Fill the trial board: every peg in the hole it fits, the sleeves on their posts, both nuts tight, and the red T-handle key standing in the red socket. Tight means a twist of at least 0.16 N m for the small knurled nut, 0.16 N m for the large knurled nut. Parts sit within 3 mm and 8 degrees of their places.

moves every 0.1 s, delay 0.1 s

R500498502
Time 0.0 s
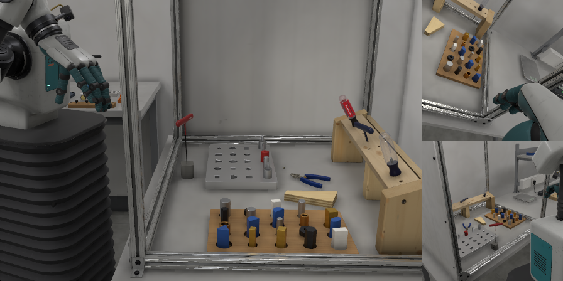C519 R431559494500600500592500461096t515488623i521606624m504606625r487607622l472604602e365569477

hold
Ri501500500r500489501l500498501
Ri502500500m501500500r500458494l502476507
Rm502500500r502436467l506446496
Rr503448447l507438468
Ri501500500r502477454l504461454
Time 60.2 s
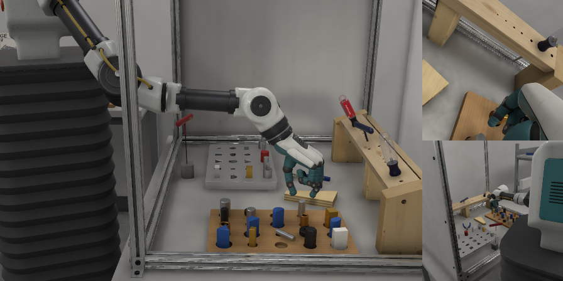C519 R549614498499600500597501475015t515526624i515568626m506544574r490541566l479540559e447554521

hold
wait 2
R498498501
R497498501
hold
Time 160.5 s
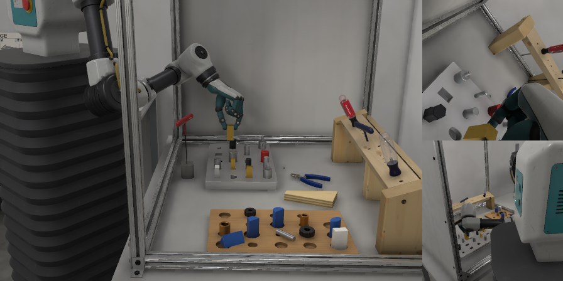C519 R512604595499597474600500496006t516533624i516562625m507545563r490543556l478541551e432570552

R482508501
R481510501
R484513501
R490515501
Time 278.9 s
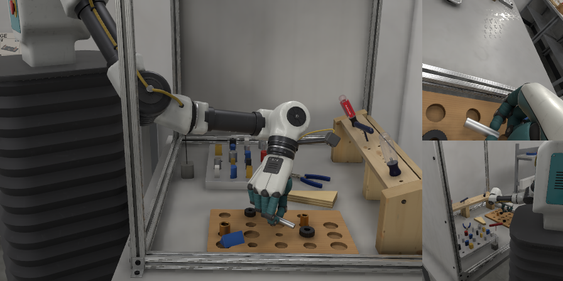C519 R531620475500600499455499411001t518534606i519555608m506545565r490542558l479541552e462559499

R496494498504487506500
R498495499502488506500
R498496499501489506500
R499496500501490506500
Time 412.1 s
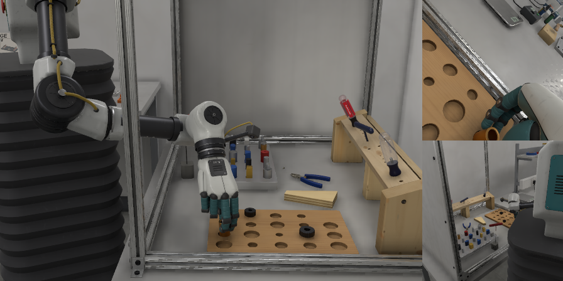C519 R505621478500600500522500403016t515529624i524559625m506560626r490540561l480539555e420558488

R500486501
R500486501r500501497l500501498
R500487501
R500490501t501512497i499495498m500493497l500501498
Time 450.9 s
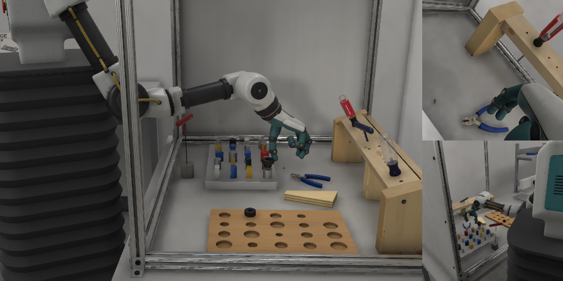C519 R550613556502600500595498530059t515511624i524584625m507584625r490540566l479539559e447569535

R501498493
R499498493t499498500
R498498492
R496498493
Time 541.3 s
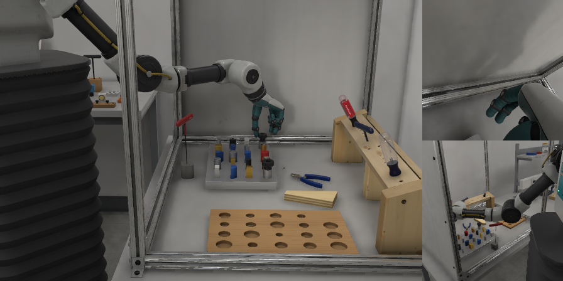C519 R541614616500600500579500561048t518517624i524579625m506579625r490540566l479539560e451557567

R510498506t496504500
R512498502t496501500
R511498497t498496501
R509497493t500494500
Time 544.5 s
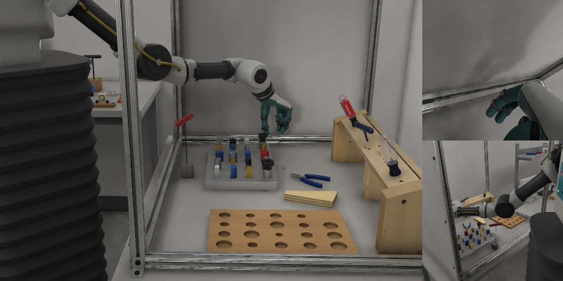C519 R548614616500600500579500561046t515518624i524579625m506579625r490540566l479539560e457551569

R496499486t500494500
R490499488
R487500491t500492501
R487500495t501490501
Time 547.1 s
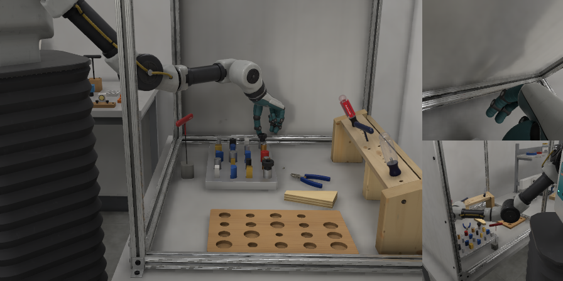C519 R542614616500600500579500561040t518525624i524579625m506579625r490540566l479539560e452556568

R511498502t497495500
R511498498t499492501
R509497494t500492501
R505497490
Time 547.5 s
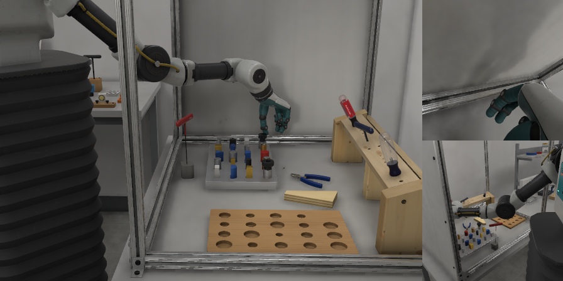C519 R547614617500600500579500561045t515519624i524579625m506579625r490540566l479539560e457551570

R501498487t500495500
R496499486t499494500
R491500488
R487500491t499491501
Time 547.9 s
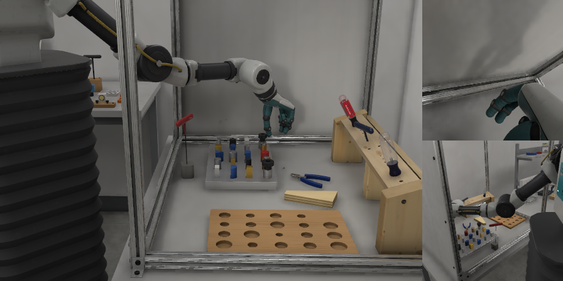C519 R548614612501600500579499561044t515520624i524579625m506579625r490540566l479539560e456554566

R487500495t501489501
R490499499t503490501
R492498502
R493498503t504499500
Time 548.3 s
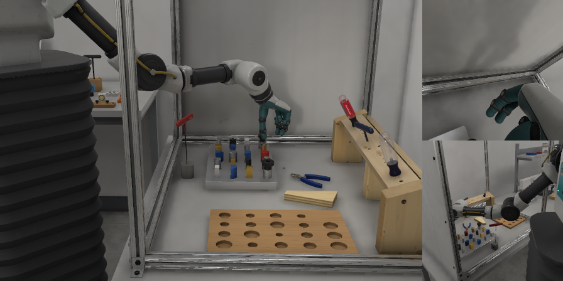C519 R545614610500600500579500561055t513509624i524579625m506579625r490540566l479539560e453558563

R494499503t504502500
R495498503t503504500
R495498504t503505500
R495498504t503506500
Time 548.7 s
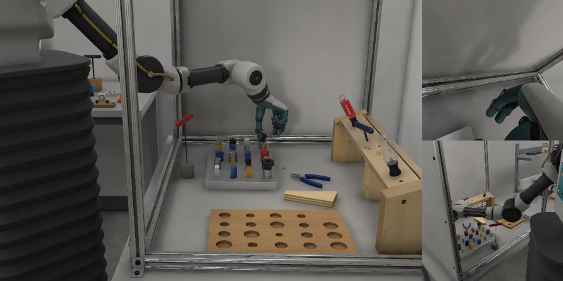C519 R543614611500600500579500561057t515508624i524579625m506579625r490540566l479539560e451559563

Rt503508500
Rt503508500
Rt503509500
Rt503510500
R500497501500499500500t503511500
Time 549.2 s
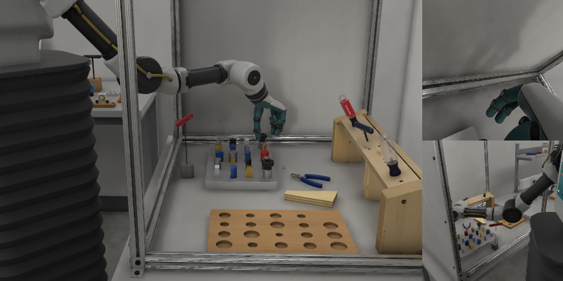C519 R542615611500600500579500561055t515509624i524579625m506579625r490540566l479539560e451559563

R498497500500497500500t503512499
R496497499500494499500
R494497497501491499500t503512499
R493497496501489500500
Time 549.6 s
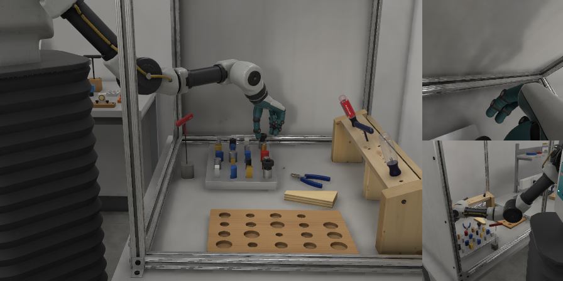C519 R540615610500600500574500567049t516515624i524579625m506579625r490540566l479539560e451560561

R492496496500488500500
R493496496500487500500
R495498497500486500500t500501500
R497499498500485500500t498495501
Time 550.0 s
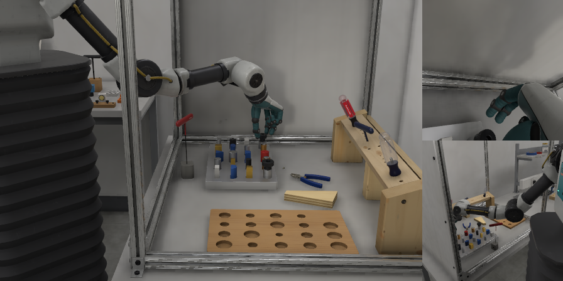C519 R538614609500600500560500580042t518522624i524579625m506579625r490540566l479539560e452560558

R499498499500484500500t497493501
R499498500500483500500t498493500
R499498501500483500500t499496500
R498498500500484500500
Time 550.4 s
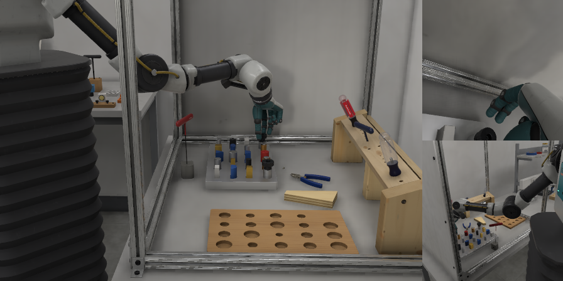C519 R538614609500600500539500592050t515515624i524579625m506579625r490540566l479539560e457556558

R498498499500487500500
R498498500500490500500
R499498500500492500500
R499498500500495500500
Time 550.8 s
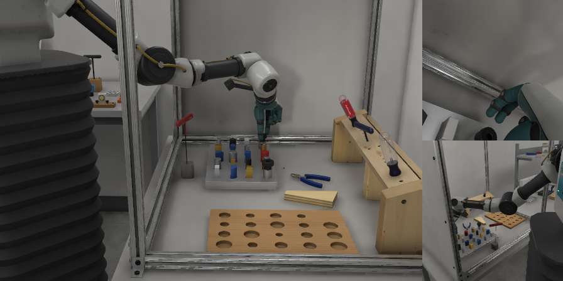C519 R538614609500600500523500597050t515514624i524579625m506579625r490540566l479539560e461552559

hold
hold
R497498499500500500500t500504500i500496500m500497500
R497498498t500505500i500495500m500495500
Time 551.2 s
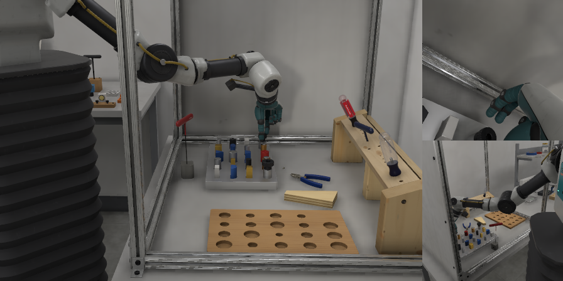C519 R538615609500600500521500598049t515515624i524579625m506579625r490540566l479539560e461551559

Rt500505500i500495500
Rt500505500i500495500m500495500
Rt500504500i500495500m500496500
Rt500504500i500495500m500496500
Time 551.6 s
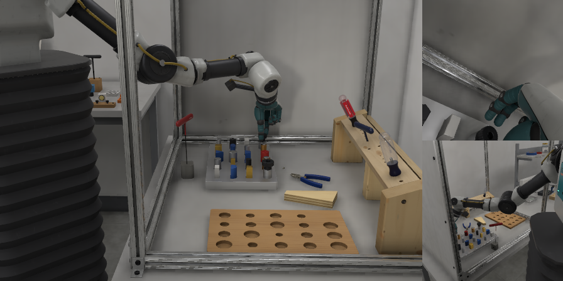C519 R538615608500600500521500598037t515521625i524572625m506573625r490540566l479539560e461551559

Rt500504500i500495500m500496500
Rt500504500i500495500m500496500
Rt500505500i500495500m500496500
Rt500505500i500495500m500496500
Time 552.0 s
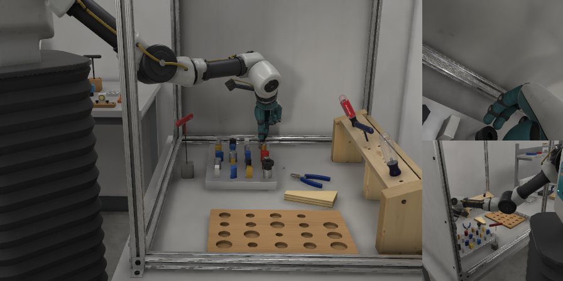C519 R538615609500600500522500598027t515525625i524566625m506568625r490540566l479539560e461551559

Rt500505500i500495500m500496500
Rt499502500i500495500m500496500
Rt499500500i500499500m500496501
R498498500500504500500m500495500
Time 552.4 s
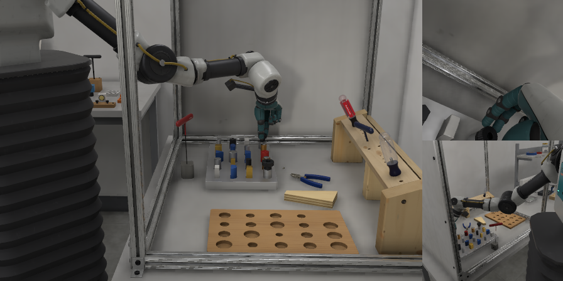C519 R538614609500600500522500598021t515527625i524562626m506564626r490540566l479539560e461551559

R498498500500508500500t501510497i499494498m500497498
R498498500500513500500t502526492i498487496m500491495r500501498l500500498
R498498499500517500500t504533487i497484494m500488493r500500497
R499498500500518499500t504531488m500487494l501500497
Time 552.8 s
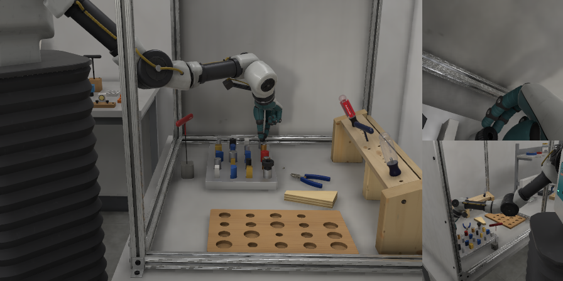C519 R537615608500600500538500592017t513530624i524561625m506563625r490541564l479539558e457556557

R499498500500519499500t506530488i497484494m499486493r500500497
R499497500500519500500t507533486i497482493m499483492r500500497l501501498
R500498500500519500500t509537483i497481492m499481491l500500498
R500498500500519499500t510540480i496479491m499479490r500500497l500500498
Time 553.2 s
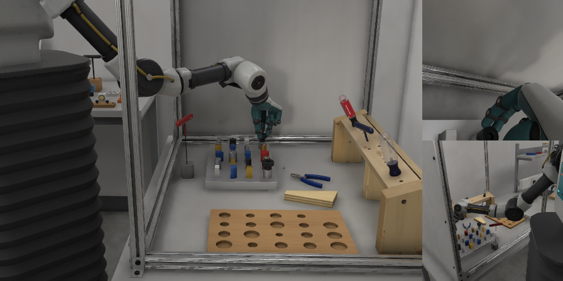C519 R537615609500600500562500579017t511530624i525560625m507564625r490540561l479540555e451561557

R499497499500519499500t511540480i495480492l500500498
R499498500499519500500t512540480m496479489r500501497l500501498
R499498500499519500500t514540480m495478488l500501498
R500498499499519500500
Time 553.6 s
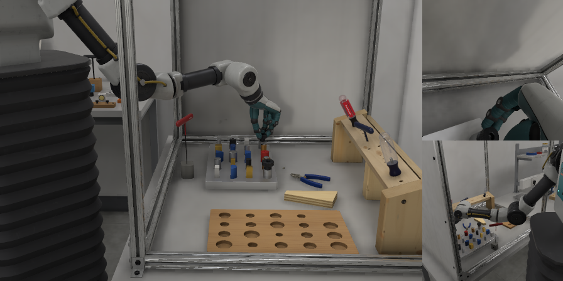C519 R537615609500600500580500559016t508531624i523560626m503563624r490541558l479540553e446563559

R500498498500519500500t517540480i497479491m502481491r500501498l500501498
R500498498500516499500i497478490m506485493
R500498498499511499500
R500498498499506500500t512540480m503482491r499502499
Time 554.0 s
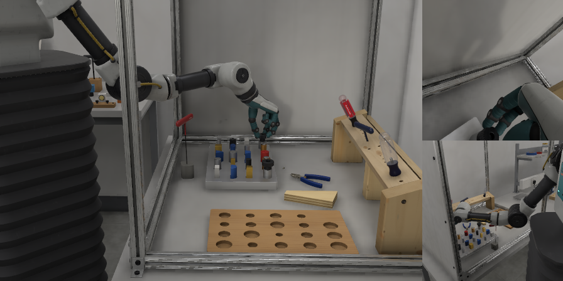C519 R537614609501600501591499541016t514531624i522562626m504562625r490542556l478541551e444564562

hold
hold
R498498499499501500500
hold
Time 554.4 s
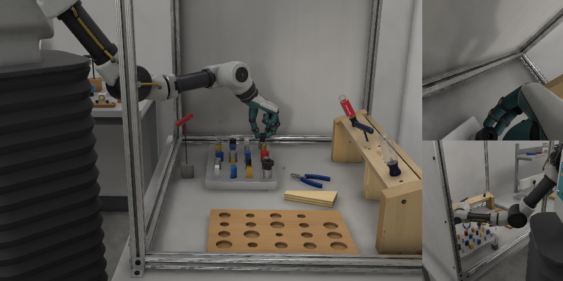C519 R538614609500600500592500539016t514530624i521562626m503561624r490543556l478542551e444564562

hold
Rt507531487i499481493m502487494
Rt503511497i500493498m501496498
Rt500499500i500501500m500501500
Rt500497500i499503500m499503500
Rt500495500i499505500m499504500
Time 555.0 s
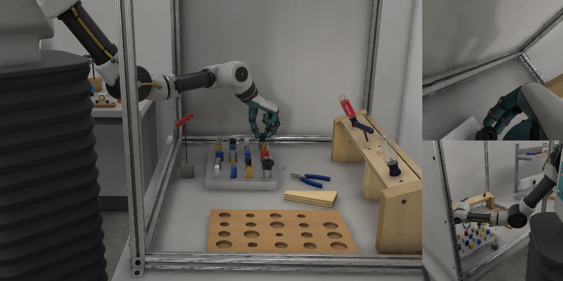C519 R538614608500600500592500539021t514528624i522565626m503564625r490543556l478542551e444564562

R499499500t501490499i500510499m501512500r500498504l500500503
Rt501492500i502509499m502509501r500499504l500499503
Rt501496500i502505499m503505500r500498507l501498506
R498498501500499500500i502500499m502500500r500500504l501499503
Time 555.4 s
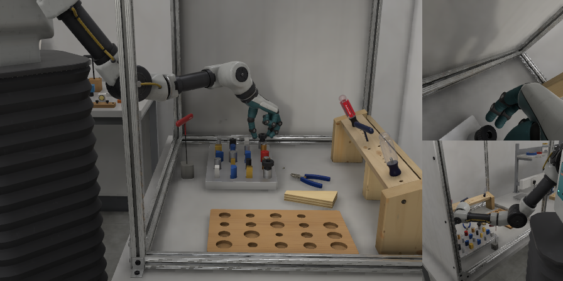C519 R538614608500600500592500538039t514520624i523574625m505573625r490542560l478540554e444564563

R498498501500496500500i501498500r500500504l500500503
R498498500500492500500t500501500r500500502l500500502
R499498499500487500500r500500502
R499498499500483500500r500500502
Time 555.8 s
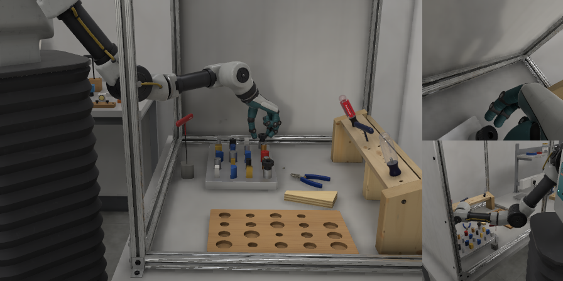C519 R537614608500600500587500548037t515521624i524572625m506573625r490541564l478540558e445564561

R499498500500482500500l501500501
R499498501501482500500r500499501
R499498500501481500500
R499498500500481500500r500499501l500499501
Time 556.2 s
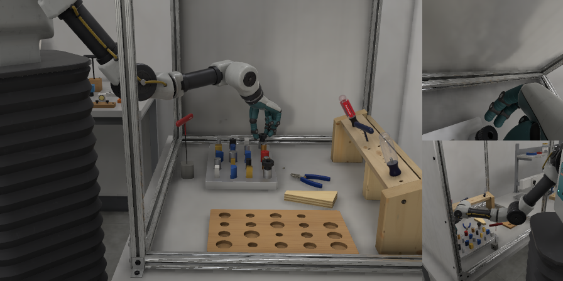C519 R538615609500600500571500570037t515521624i524572625m506573625r490541566l479540559e449562558

R499498500500481500500
R498498500500482500500m501500500
R498498499500482500500
R498498500500481500500
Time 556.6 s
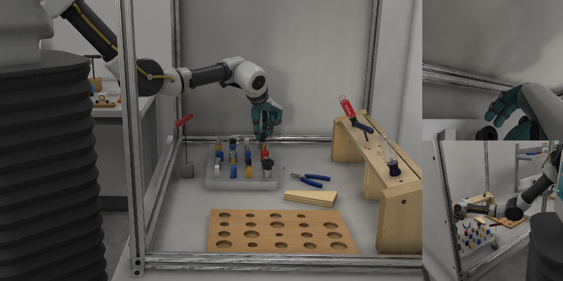C519 R537615608500600500550500587037t515521624i524572625m506573625r490540566l479539560e454559557

R499498500501481500500
R499498500500482500500
R499498500500486500500
R498497500500490500500
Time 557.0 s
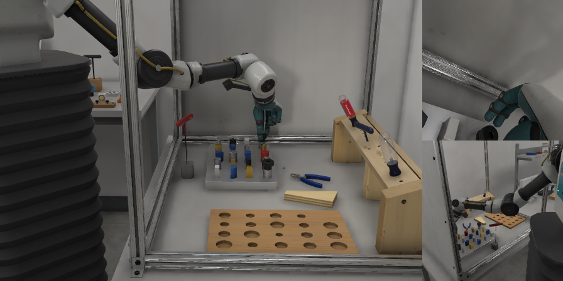C519 R538615609500600500526500596037t515521624i524572625m507573625r490540566l479539560e460553558

R498498499500494500500
hold
hold
R499497500
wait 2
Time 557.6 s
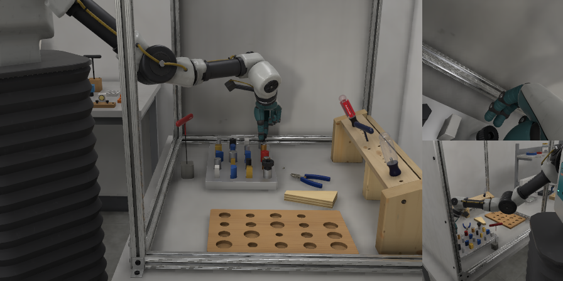C519 R537615608500600500521500598037t515521624i524572625m507573625r490540566l479539560e461552559

Rt500505500i500495500m500496500
hold
Ri500495500m500496500
Rt500504500i500495500m500496500
Rt500504500i500495500m500496500
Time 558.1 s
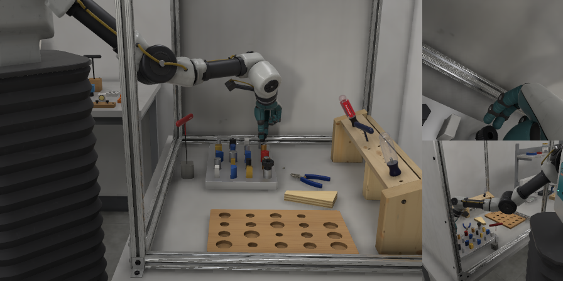C519 R538615608500600500521500598027t515526624i524567625m507568625r490540566l479539560e461552559

Rt500504500i500495500m500496500
Rt500504500i500495500m500495500
Rt500499500i500500499m500498500
Rt501515496i499492498m499494498r500500498l500500499
Rt503530488i498485494m499487494r500500497l501500497
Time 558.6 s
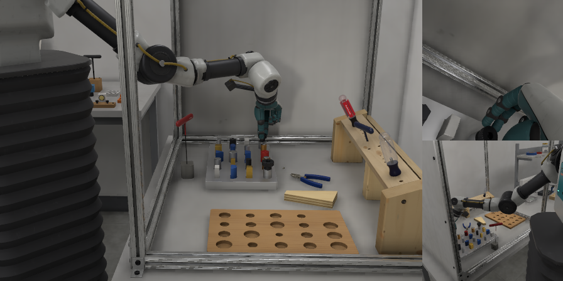C519 R538614608500600500521500598021t515528625i524563625m507564626r490540566l479539560e461552559

Rt504532486i497484494m499486493
Rt503528489i497487495m499488494r500500497l501501497
Rt503528489i497486495m499486494r500500497l501501497
R499498500500502500500i498485495
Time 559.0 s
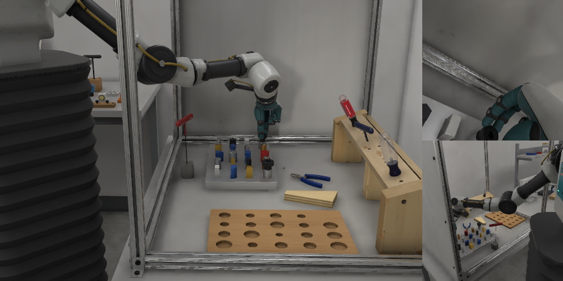C519 R537615608500600500521500598017t515531624i524562625m506564625r490540563l479539556e461552558

R499498500500505500500t504532486i497483494m500484493r500500497l500500498
R499498500500510500500t505535484i497482493m500483492l500500498
R499498500500514499500t506538481i496481492m500481491r500501497l500500498
R499498500500516499500t507539481i497480492r500501497l500501498
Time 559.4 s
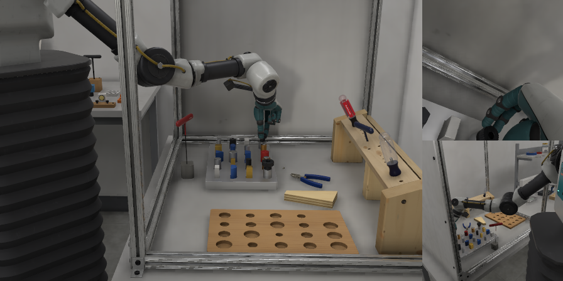C519 R537615608500600500531500595016t513531624i524561625m506564625r490540559l479540553e458555557

R500498500500517500500i496481492
R500498500500518500500r500501498l500501499
R500498500500518500500
R501497499499518499500t513539481i496483493m498479490r500501499l500501499
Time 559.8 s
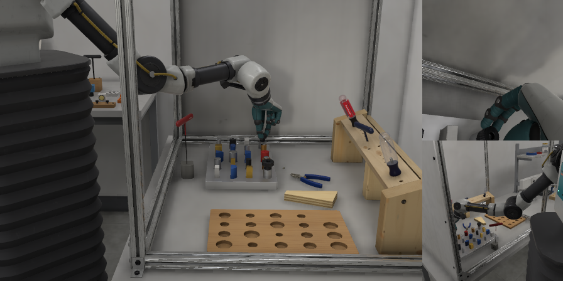C519 R537615609500600501553500585016t508531623i524559625m507565625r490541557l478541552e452560557

R501497499499517499500
R501498499499518499500t517539481r500502499
R500498499500518500500
R500497499500518500500t519539480m498478489
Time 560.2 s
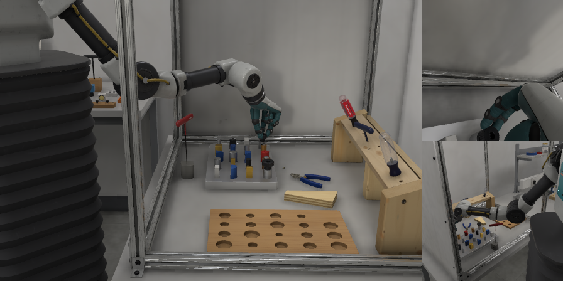C519 R537615609500600500572500569015t507532623i525558624m507565625r490543556l478542551e448563558

R501498499499518499500
R501498499499516499500
R500498499499513500500t518539480m493477488
R500498499499508500500t520540480m493476488
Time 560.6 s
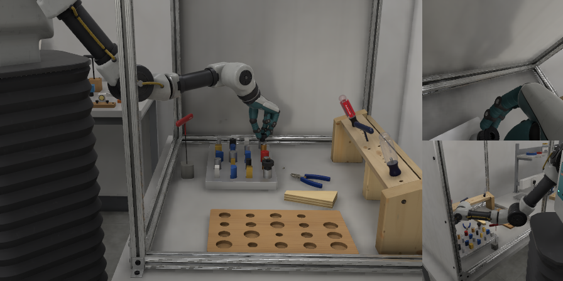C519 R537615609500600501586500551014t508532623i526557624m512565625r490543556l478542551e445564561

R500498498499504500500
Rt520539479i495484492m501479489
hold
Rt501532483i495481491m501475487
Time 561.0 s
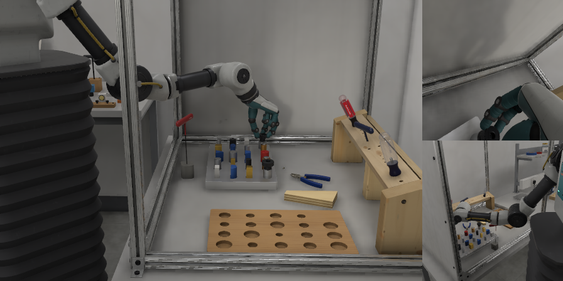C519 R538615610500600501588500547000t528551617i525555624m505562625r490543556l478542551e445563562

Rt497505499i497490497m499490496
Rt497487506i502499501m499505502
Rt498479508i506502500m499509502
Rt496480507i502504500m499509501
